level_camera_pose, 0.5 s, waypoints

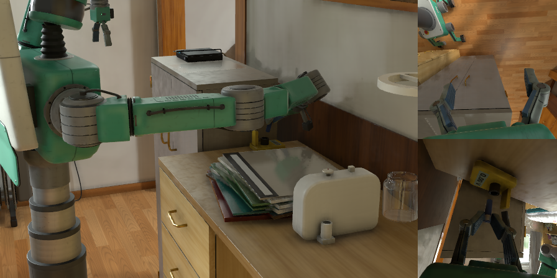R 188 487 1790, -45 60 65, -82 0 -57, 14. L -391 307 2192, 0 100 0, -49 0 87, 116. Base. Camera 592, 0 29 96, 100 1 0
R547622697455560565418500443014 L402577798500600500451500587116 B500500500

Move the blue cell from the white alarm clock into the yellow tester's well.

R545625697455561566418500443001
